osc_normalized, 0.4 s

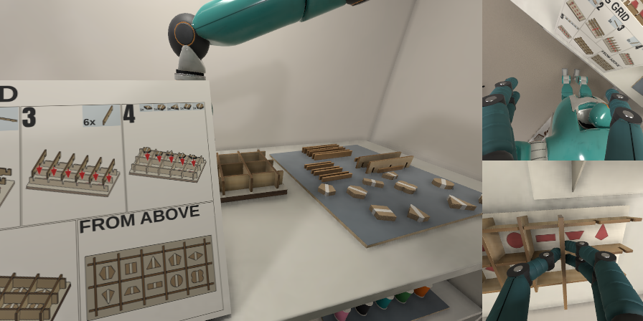R 512 -249 101, 5 8 -100, 56 82 10, 0, tips 0 -9 144, 12 8 146, -12 8 146. L 339 154 454, 0 0 -100, 0 -100 0, 126, tips 0 75 145, 12 -74 147, -12 -74 147. Base. Head -46 25. Camera 172 -66 264, 63 -65 -42, -72 -70 0

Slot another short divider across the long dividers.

[-0.002, 0.018, -0.017, -0.044, -0.014, 0.008, 1.00, 0.000, 0.000, 0.000, 0.000, 0.000, 0.000, 0.000, 0.000, 0.000, 0.000, 0.000, 0.000, 0.000, 0.000, 0.000, -1.00, 0.000, 0.000, 0.000, 0.000, 0.000, 0.000, 0.000, 0.000, 0.000, 0.000, 0.000, 0.000, 0.000, 0.000]
